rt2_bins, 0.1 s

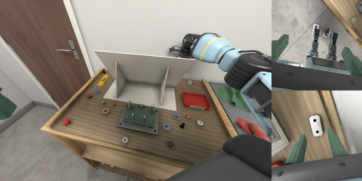R 663 -477 937, 12 13 -98, 74 -67 0, 43. L 327 161 1198, 0 0 -100, 0 -100 0, 110. Base. Camera 203 -28 1290, 71 -25 -66, -33 -94 0

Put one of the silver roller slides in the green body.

0 128 128 124 128 128 128 155 128 128 128 128 128 128 0 128 128 128
